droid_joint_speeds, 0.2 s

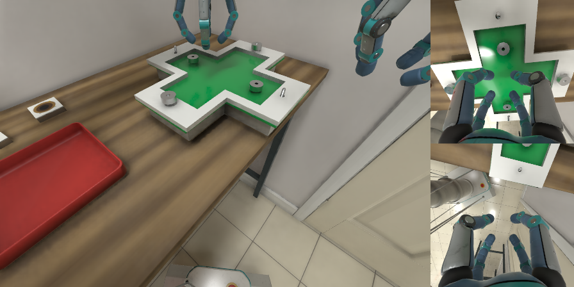R joints 75 52 -68 123 -93 89 -27, 362 -160 154, 0 1 -100, 38 -93 -1, 42, tips 0 -27 123, 27 0 123, 0 28 123, -27 0 123. L joints 90 24 -88 66 -82 77 63, 531 59 114, 0 0 -100, 100 8 0, 41, tips 0 27 123, 27 0 123, 0 -27 123, -27 0 123. Torso joints 473. Base. Head 5 49. Camera 154 7 242, 65 6 -76, 9 -100 0

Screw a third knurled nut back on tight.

[0.09, -0.57, -0.16, -0.75, -0.16, -0.06, -1.10, 0.67, 0.000, 0.000, 0.000, 0.000, 0.000, 0.000, 0.000, 0.000, 0.000, 0.000, 0.000, 0.000, -0.04, -0.01, -0.04, -0.24, 0.04, -0.02, 0.93, 0.67, 0.000, 0.000, 0.000, 0.000, 0.000, 0.000, 0.000, 0.000, 0.000, 0.000, 0.000, 0.000, 0.000, -0.003, 0.000, 0.00, 0.00, 0.00]
